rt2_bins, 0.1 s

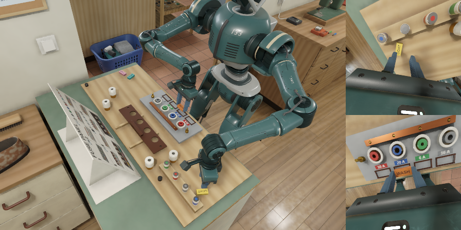R 351 27 71, 14 0 -99, 0 -100 0, 43. L 533 385 83, 0 0 -100, -54 -84 0, 34. Base. Camera 910 639 873, -44 -53 -73, -80 59 5

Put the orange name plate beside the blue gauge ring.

0 128 128 126 128 128 128 189 129 131 123 128 128 128 175 128 128 128
